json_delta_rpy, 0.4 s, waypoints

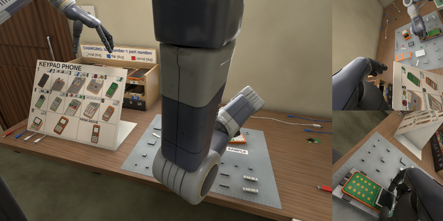R 359 -210 851, 0 0 -100, 2 100 0, 20, tips 17 22 107, 17 70 108, 6 45 64, -10 42 58, -22 41 52. L 429 196 1153, 0 0 -100, -42 91 0, 96, tips 15 12 123, 21 -106 124, 4 -106 125, -13 -107 122, -28 -104 102. Base. Camera -141 -245 1294, 83 25 -49, 29 -96 1

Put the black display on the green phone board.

{"right": {"position": {"x": 0.4, "y": -0.4, "z": -5.1}, "rotation": {"roll": 0.5, "pitch": -0.2, "yaw": -0.5}, "grip": 0.05, "thumb": {"thumb_x": -0.3, "thumb_y": 2.9, "thumb_z": -1.4}, "index": {"index_x": 0.7, "index_y": -5.3, "index_z": -1.7}, "middle": {"middle_x": 0.0, "middle_y": 0.1, "middle_z": 0.0}, "ring": {"ring_x": -0.2, "ring_y": -0.5, "ring_z": 0.4}, "little": {"little_x": 0.3, "little_y": 0.0, "little_z": 0.0}}, "left": {"position": {"x": 0.1, "y": 0.0, "z": 0.0}, "rotation": {"roll": 0.1, "pitch": 0.0, "yaw": 0.0}}, "base": {"forward": -0.2, "left": -0.1, "turn_left": 0.0}}
